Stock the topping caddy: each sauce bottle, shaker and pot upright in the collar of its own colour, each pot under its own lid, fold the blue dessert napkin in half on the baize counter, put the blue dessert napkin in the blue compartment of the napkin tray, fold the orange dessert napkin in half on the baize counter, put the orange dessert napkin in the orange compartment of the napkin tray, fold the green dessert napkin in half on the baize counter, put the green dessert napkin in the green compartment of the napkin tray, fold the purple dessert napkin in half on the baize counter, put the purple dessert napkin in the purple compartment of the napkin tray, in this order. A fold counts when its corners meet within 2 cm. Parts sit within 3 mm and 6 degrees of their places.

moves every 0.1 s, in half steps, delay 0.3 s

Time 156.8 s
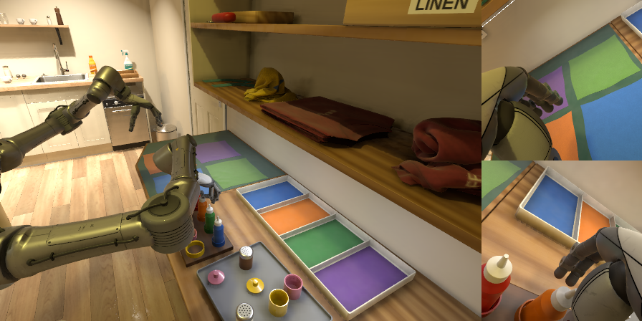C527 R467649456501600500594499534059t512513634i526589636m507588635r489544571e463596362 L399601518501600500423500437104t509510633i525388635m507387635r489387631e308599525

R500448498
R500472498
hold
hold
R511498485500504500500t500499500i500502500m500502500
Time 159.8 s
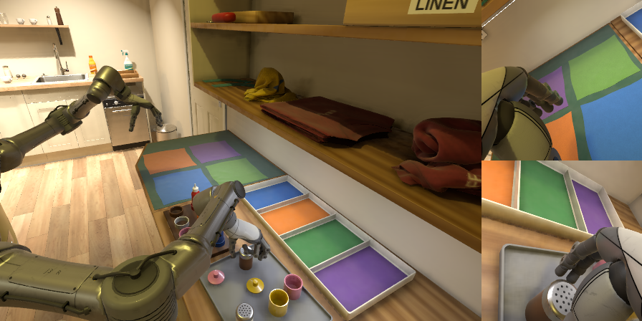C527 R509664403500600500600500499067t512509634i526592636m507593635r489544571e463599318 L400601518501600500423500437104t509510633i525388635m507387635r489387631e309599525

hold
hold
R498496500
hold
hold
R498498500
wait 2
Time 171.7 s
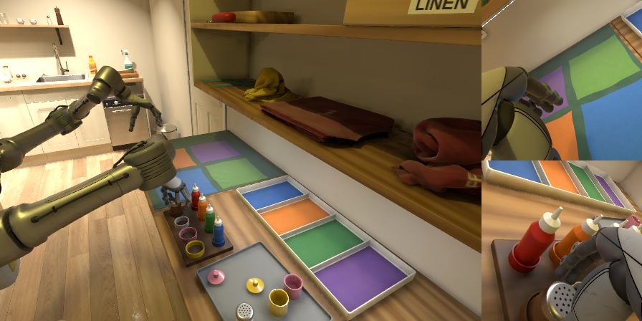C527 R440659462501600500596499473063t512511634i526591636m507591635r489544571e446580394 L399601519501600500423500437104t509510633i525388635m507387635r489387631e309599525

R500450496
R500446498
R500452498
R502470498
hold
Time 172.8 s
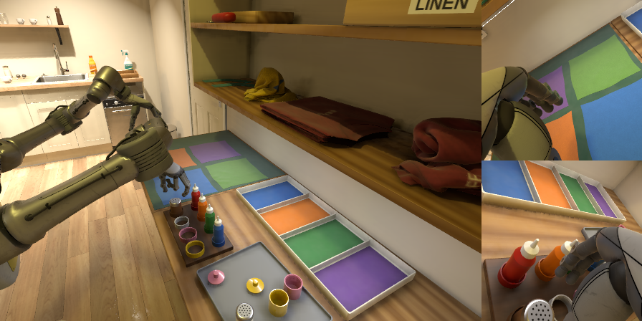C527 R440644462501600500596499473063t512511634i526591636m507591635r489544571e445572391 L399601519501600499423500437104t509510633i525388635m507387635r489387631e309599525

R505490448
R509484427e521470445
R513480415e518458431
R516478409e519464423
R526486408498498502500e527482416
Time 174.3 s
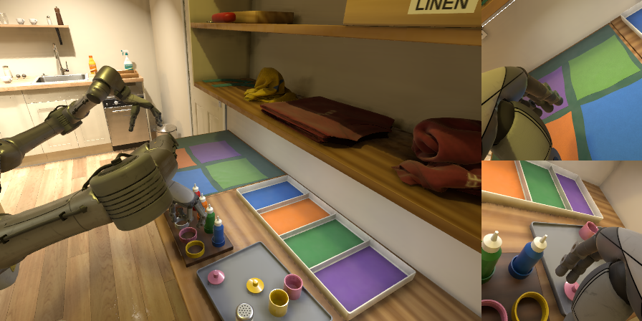C527 R464641411500600500598500478067t512509634i526593636m507593635r489544571e457565334 L399601518501600499423500437104t509510633i525388635m507387635r489387631e309599525

R557506418
R557506418500496500500
R559504418500496498500
R559502418500496498500
R557502418500496498500
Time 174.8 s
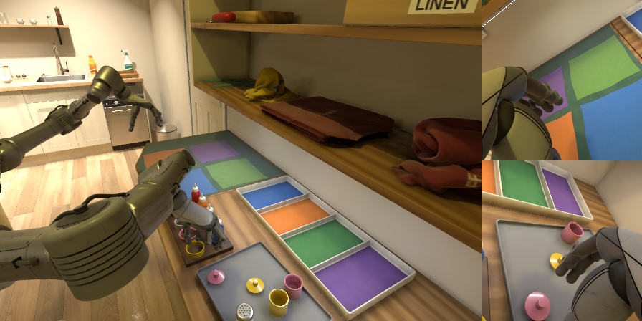C527 R479643390500600500598500483067t512509634i526593636m507593635r489544571e454569309 L400601518501600500423500437104t509510633i525388635m507387635r489387631e309599525

R555504420500496500500
R557504420500496500500
R557504422500496498500
R553508424500494498500
R542524439
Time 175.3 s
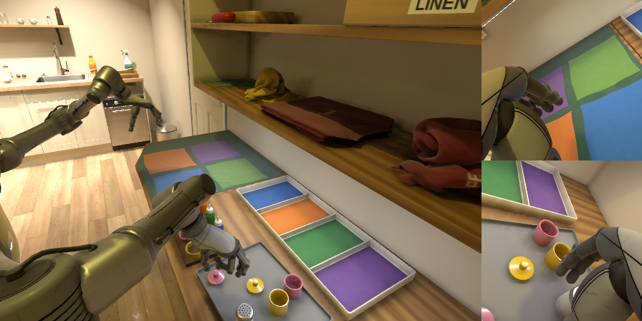C527 R495645369499600500599500487067t512509634i526593636m507593635r489544571e445573289 L400601518501600500423500437104t509510633i525388635m507387635r489387631e309599525

R526550462
R511568483e511508509
R504572496e517508519
R500558500
R496544500
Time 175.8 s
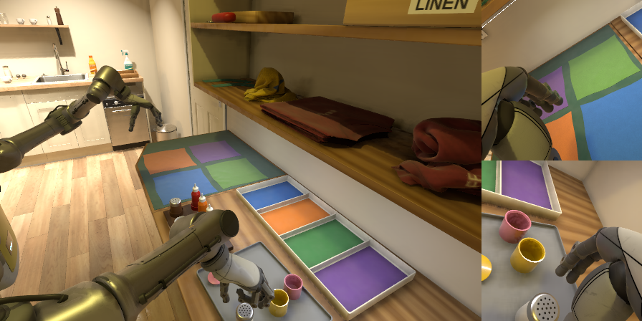C527 R507653354500600500599500490067t512509634i526593636m507593635r489544571e442576283 L400601518501600500423500437104t509510633i525388635m507387635r489387631e309599525

R496526498
hold
hold
hold
hold
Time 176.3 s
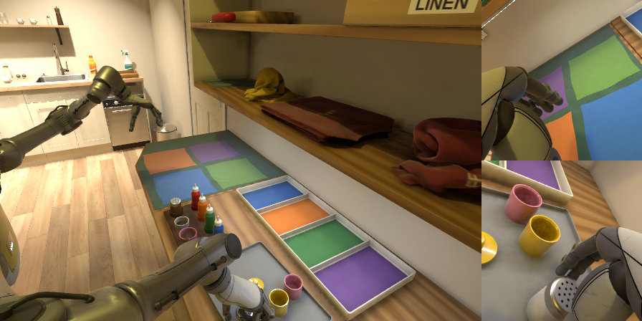C527 R507666354500600500599500490067t512509634i526593636m507593635r489544571e445578286 L400601518501600500423500437104t509510633i525388635m507387635r489387631e309599525

hold
R496496502
hold
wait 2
R500496502t500503500i500498500m500497500
R502494502t501505500i500496500m500495500
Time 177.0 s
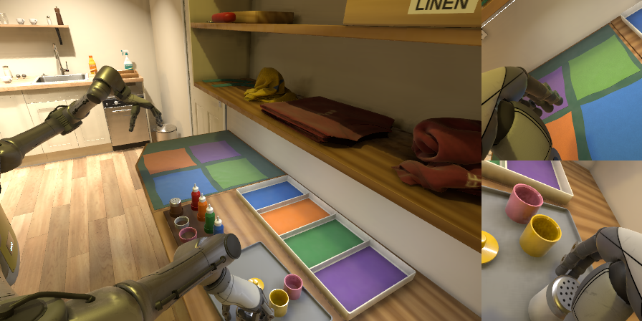C527 R507665354500600500599500490067t512509634i526593636m507593635r489544571e445578286 L400601518500600500423500437104t509510633i525388635m507387635r489387631e309599525

R500494502i500496500
Rt501504500i500496500m500495500
Rt501504500i500495500m500495500
Ri500495500m500495500
Rt501504500i500495500m500495500
Rt501504500i500495500m500495500
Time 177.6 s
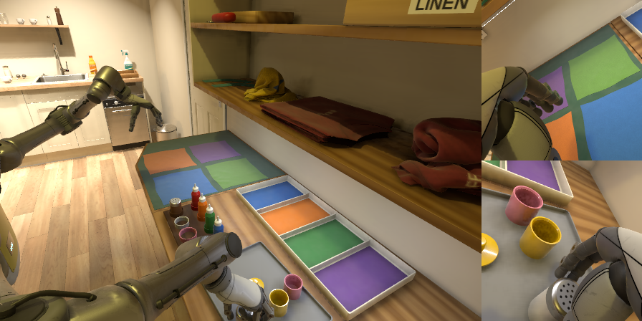C527 R507665355500600500599500490056t513515634i526588636m507586635r489544571e445578286 L400601518500600500423500437104t509510633i525388635m507387635r489387631e309599525

Rt501504500i500495500m500495500
Rt501504500i500494500m500495500
Rt501504500i500494500m500495500
Rt500499500i500494500m499500500
Ri500494500
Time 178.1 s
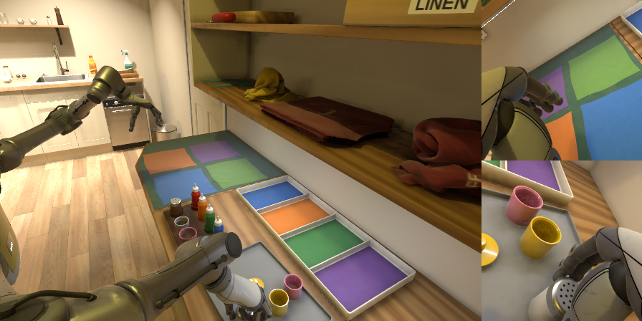C527 R507665355500600500599500490043t514520634i526579636m507578635r489544571e445578286 L400601518501600500423500437104t509510633i525388635m507387635r489387631e309599525

Rt501509499i499496499m500496499
Rt502520497i499494498m500491498r500500497
Rt502517497i499496498m500493498
Rt501517497i499493498m500493498r500500497
Rt501517496i499492498m500492497r500500497
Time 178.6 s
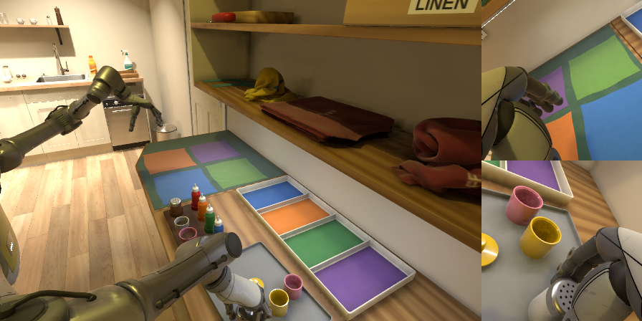C527 R507665355500600500599500490039t514520634i526574636m507576635r489544571e445578286 L400601518500600500423500437104t509510633i525388635m507387635r489387631e309599525

R498494500t501517496i499491498r500500497
R498478498t501517496m500491497r500500497
R498460498t501518496r500501497
R496440500t501518496r500501497
R494426504t501520496i499490498m499490497r500501497
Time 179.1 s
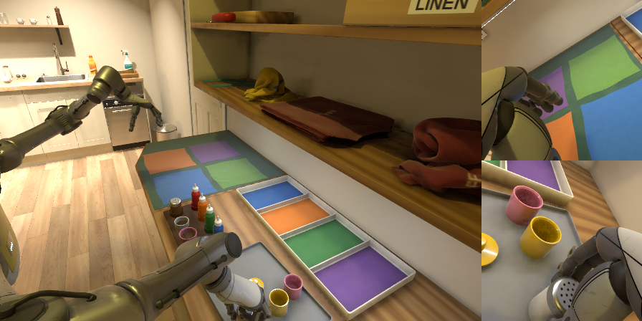C527 R507664355500600500599500490037t514522634i526575635m507576635r489544565e444578286 L400601518500600500423500437104t509510633i525388635m507387635r489387631e309599525

R481432523t502522494i498489497m499489496r500501498
R467446542500502500500t502524494i498488497m500488496r500501498
R450466559500506500500t502524494r500501499
R440478568500506500500t502523494e527482546
R436486572498506500500t502523494
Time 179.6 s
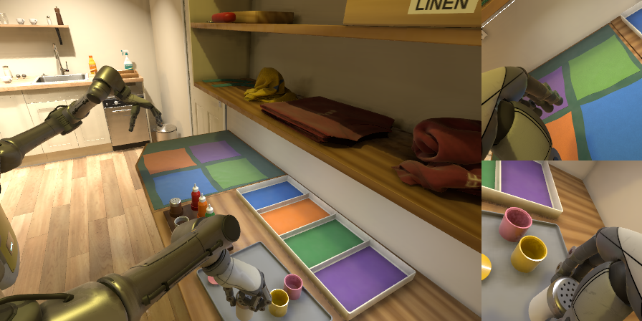C527 R505649357500600500599500490036t514523634i526575635m506576635r489546561e442575284 L400601518500600500423500437104t509510633i525388635m507387635r489387631e309599525

R438484572498506500500t502523494
R437484574500508502500t502523494
R437482574500506502500t502523494
R437482574500506500500t502523494
R435484574500506500500t502523494e528480586
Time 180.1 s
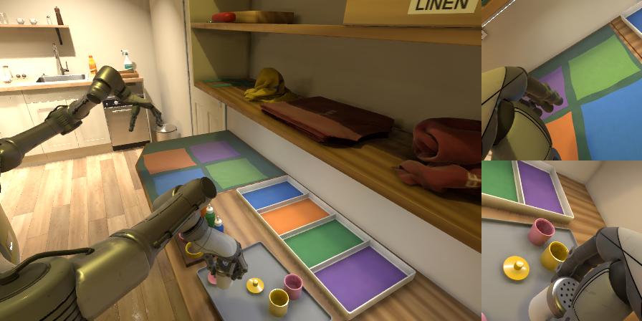C527 R490644375501600500599499484036t514523634i526575635m507576635r489546560e449571298 L400601518500600500423500437104t509510633i525388635m507387635r489387631e309599525

R437488576500506500500t502523494e524480595
R439490578t502523494
R443494580500504502500t502523494
R445494580500504502500t502523494
R447496580500504500500t502523494
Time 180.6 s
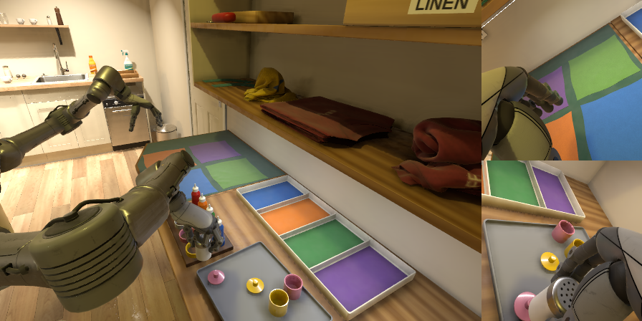C527 R474641395501600500598499478036t514523634i526575635m507576635r489546560e456566319 L400601518500600500423500437104t509510633i525388635m507387635r489387631e309599525

R445498582t502523494
R443498582500502500500t502523494e497496608
R445500582500504502500t502523494e491496607
R453504581t502523494
R459512583t502523494
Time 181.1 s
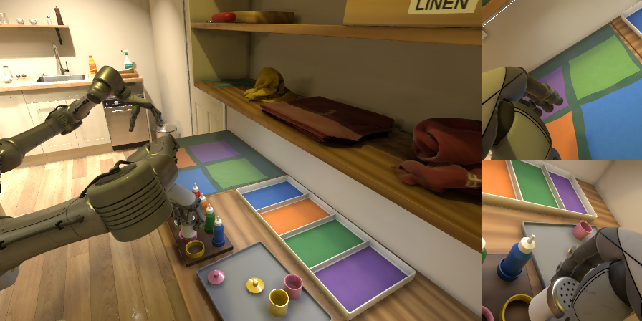C527 R460640416501600500597499475036t514523634i526575635m507576635r489546560e457565346 L400601518500600500423500437104t509510633i525388635m507387635r489387631e309599525

R467518582502500500500t502523494
R475524580t502523494
R486534561t502523494
R492540537t502523494
R499536514t502523494
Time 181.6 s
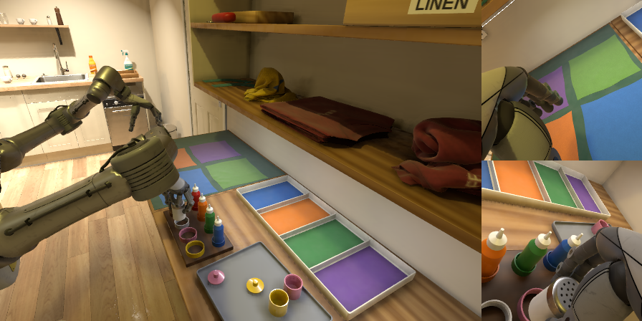C527 R449644438500600499596500473036t514523634i526575635m507576635r489546560e453568371 L399601519501600500423500437104t509510633i525388635m507387635r489387631e309599525

R500526500t502523494
R500516494t502523494
Rt502523494
Rt502523494
Rt502523494
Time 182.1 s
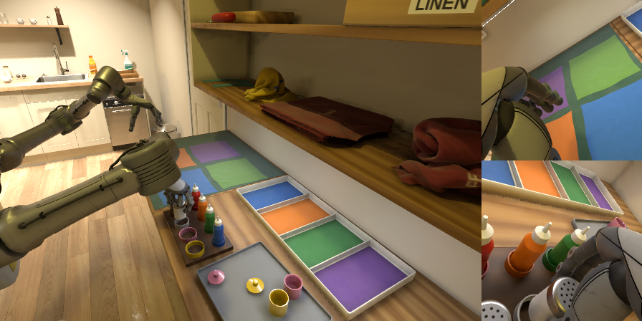C527 R447653446500600500596500473036t514523634i526575635m507576635r489546560e453573378 L399601519501600500423500437104t509510633i525388635m507387635r489387631e309599525

Rt502523494
Rt502523494
R500498496t502523494
R502498494t502523494
Rt502523494
Rt502523494
Rt502523494
